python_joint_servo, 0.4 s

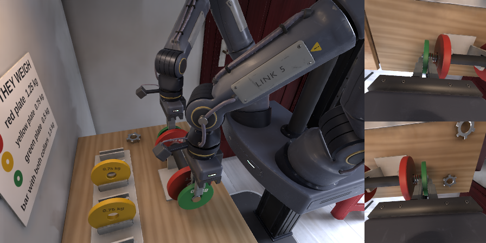R joints -12 31 10 112 -32 49 44, 401 -101 118, 0 1 -100, 0 -100 -1, 11. L joints -21 27 -8 114 -23 46 31, 400 139 119, 0 0 -100, 0 -100 0, 11. Torso joints 530. Base. Camera 542 418 521, -27 -78 -57, -95 30 4
right.servo_j([-0.205, 0.537, 0.172, 1.963, -0.555, 0.857, 0.772])
right.gripper.move(0.011)
left.servo_j([-0.365, 0.479, -0.139, 1.995, -0.394, 0.795, 0.534])
left.gripper.move(0.011)
torso.move(0.530)
base.move(0.000, 0.000, 0.000)

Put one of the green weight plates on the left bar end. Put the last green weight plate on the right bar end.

right.servo_j([-0.228, 0.548, 0.176, 1.955, -0.553, 0.861, 0.796])
right.gripper.move(0.000)
left.servo_j([-0.387, 0.489, -0.133, 1.988, -0.390, 0.800, 0.558])
left.gripper.move(0.000)
